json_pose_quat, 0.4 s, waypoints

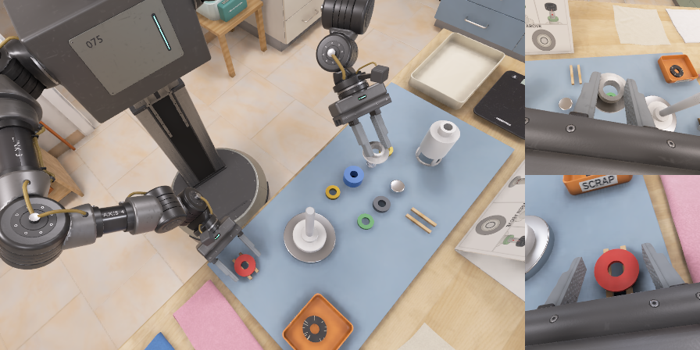R 619 -70 43, 82 17 -54, 21 -98 0, 72. L 642 296 260, 83 -14 -55, -17 -98 0, 30. Base. Camera 831 -43 840, -44 17 -88, 57 81 -12
{"right": {"position": [0.619, -0.070, 0.043], "rotation": [0.050, -0.874, -0.092, -0.474], "gripper": 0.072}, "left": {"position": [0.642, 0.296, 0.260], "rotation": [0.041, 0.876, -0.077, 0.475], "gripper": 0.030}, "base": [0.000, 0.000, 0.000]}

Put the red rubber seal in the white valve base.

{"right": {"position": [0.620, -0.071, 0.033], "rotation": [0.050, -0.874, -0.091, -0.474]}, "left": {"position": [0.642, 0.296, 0.261], "gripper": 0.027}}
